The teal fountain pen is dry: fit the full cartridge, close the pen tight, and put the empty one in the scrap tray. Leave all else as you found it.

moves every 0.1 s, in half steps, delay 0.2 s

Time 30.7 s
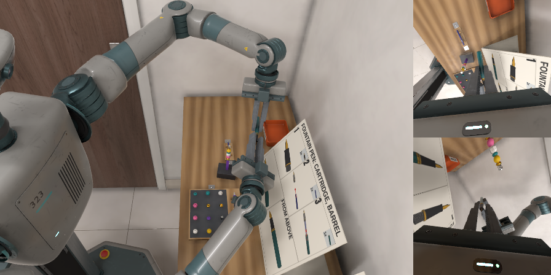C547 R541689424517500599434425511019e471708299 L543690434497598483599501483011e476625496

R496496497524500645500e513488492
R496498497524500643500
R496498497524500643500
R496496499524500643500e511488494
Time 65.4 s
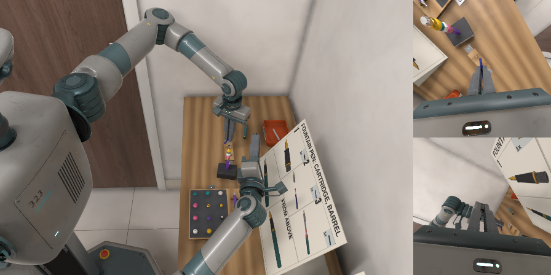C547 R541689423517500599527596495009e469710300 L523726458500600500422500562006e456636507

L510452504502594500500
L514452500502594500500
Re501500504 L519454497500594500500e517486495
L523454494500596500500
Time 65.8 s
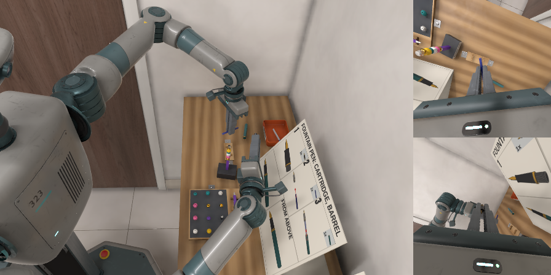C547 R541689423517500599527596495009e469710300 L524719460500600501464500593006e455635507

L526454492500596500500
L528454490500596500500
L530454491502594500500
L530454489500594500500
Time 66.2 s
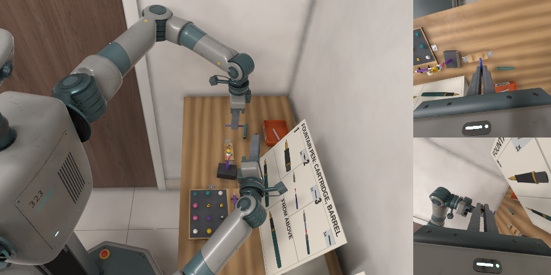C547 R541689423517500599527596495009e469710300 L528711459501600500518500598006e458633506

L532454487502594500500
L532454489500594500500
L534452487500594500500e535480481
L536452489500594500500e535478481
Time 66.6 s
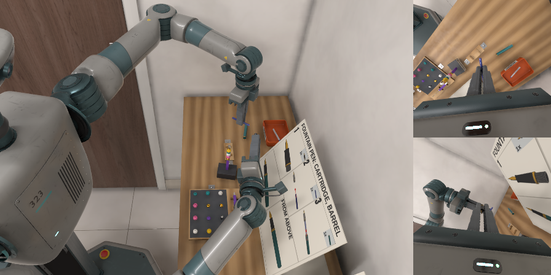C547 R541689423517500599527596495009e469710300 L534704457500600500566500575006e463631503

L538452492502594500500e538478480
L538452492502594500500e540482478
L535456485502588500500e536482479
L530460474500578500500e540482476
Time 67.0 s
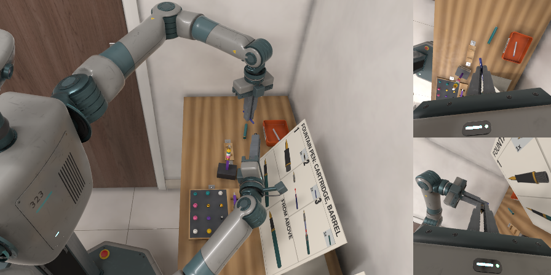C547 R541689423517500599527596495009e469710300 L540697456500600500595500531006e468628501

L515468454500558500500e536484477
L504478436500538500500e536488477
L491488428500522500500e534488477
L487492429
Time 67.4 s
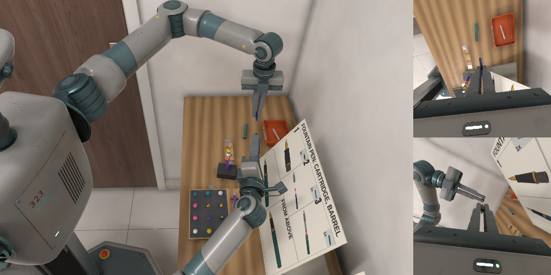C547 R541689423517500599527596495009e469710300 L545691451500600500599500490006e474625497

L487496443
L490496460
L494498477
L496498489
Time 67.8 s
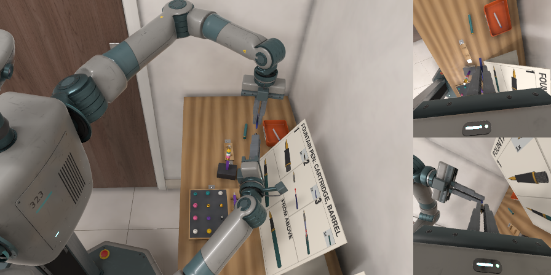C547 R541689423517500599527596495009e469710300 L543690441500600501599500483006e478623494

hold
hold
L497498495
L495498491
L494498487
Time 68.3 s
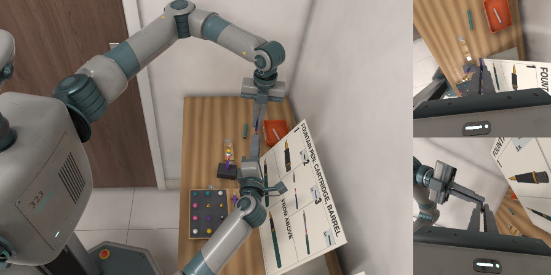C547 R541689423517500599527596495009e469710300 L543690439500600500599500483006e478623494

L495496483
L495496481
L495496481
L495498483
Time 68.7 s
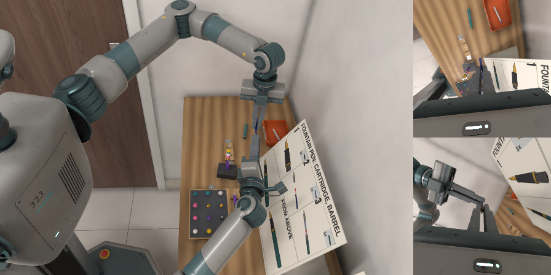C547 R541689423517500599527596495009e469710300 L542690437500600500599500483006e479623493

L495498483
L495498481498500500500
L493496481
L493496481498500500500
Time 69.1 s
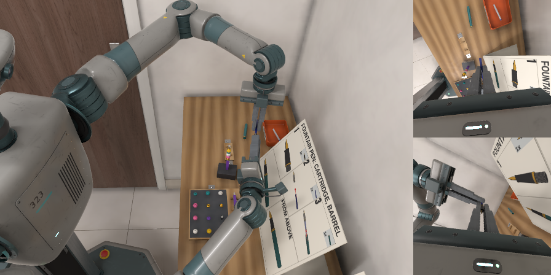C547 R541689422517500599527596495009e469710300 L542690435500600501599500483006e480623493

hold
L496498487
hold
L497498493
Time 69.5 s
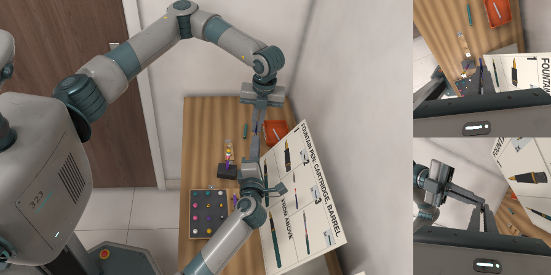C547 R541689422516500599527596495009e469710300 L542690433500600501599500484006e481623492

L496496497
L496496501
L497496506
L499496508
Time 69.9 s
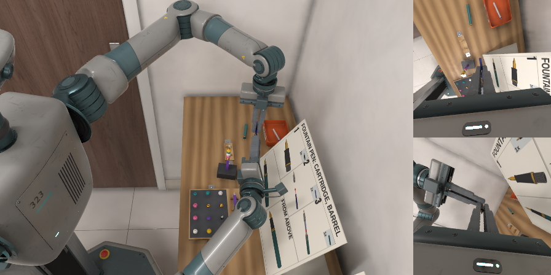C547 R541689422517500599527596495009e469710300 L542690433500600500599500483006e481623492

L499498508
hold
hold
hold
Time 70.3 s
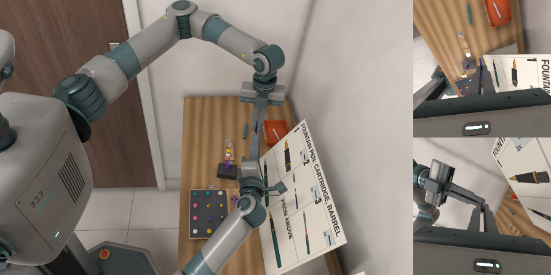C547 R541689423517500599527596495009e469710300 L542690434500600499599500483006e480623493

L498496502502500500520
hold
hold
L498498500
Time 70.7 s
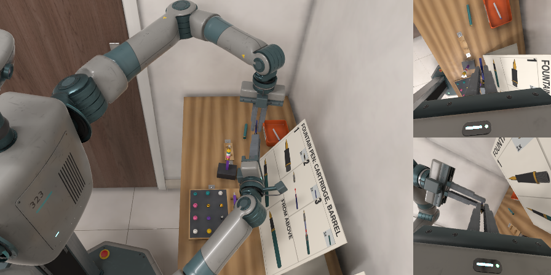C547 R541689423517500599527596495009e469710300 L542690435500600500599500483026e480623493

L498496500
L498490500
L498484502
L500476514
L505472533
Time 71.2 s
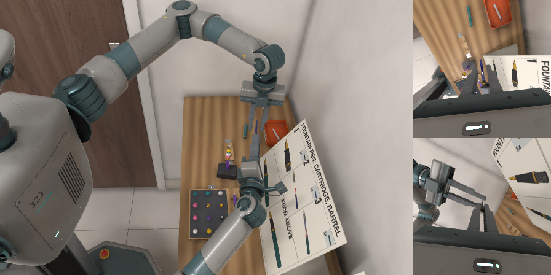C547 R541689423517500599527596495009e469710300 L542690435500600500599500483026e480623493

L509476560
L513486583
L515498598e466508523
L512510603e466512523
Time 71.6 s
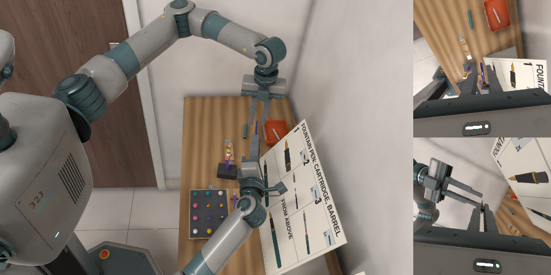C547 R541689423517500599527596495009e469710300 L543686441500600500599500483026e476623495

L505532600500500498500e462516524
L495556594
L489582585
L486600577
